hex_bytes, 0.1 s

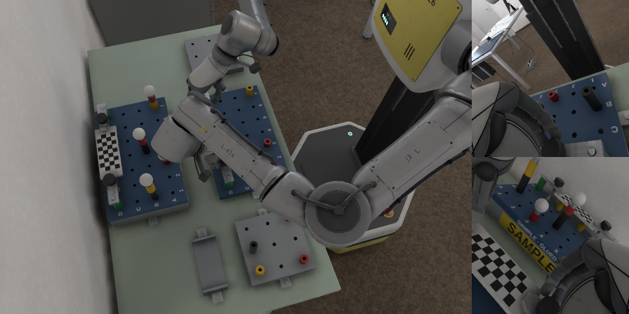R -79 863 612, 0 100 0, -87 0 -49, 28, tips 15 28 134, 25 73 135, 7 71 134, -12 47 60. L -32 863 439, 0 100 0, -75 0 -66, 26, tips 15 -29 133, 26 -71 136, 6 -71 135, -12 -47 60. Base. Camera 946, 0 89 46, 100 0 0

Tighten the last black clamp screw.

7F77FC8028177F8637BC08007E27FA8007E47F38008008008008008008067FE7FC7F6815623E7E8007B37E47FF8287E58018257ED8008007E6800800800
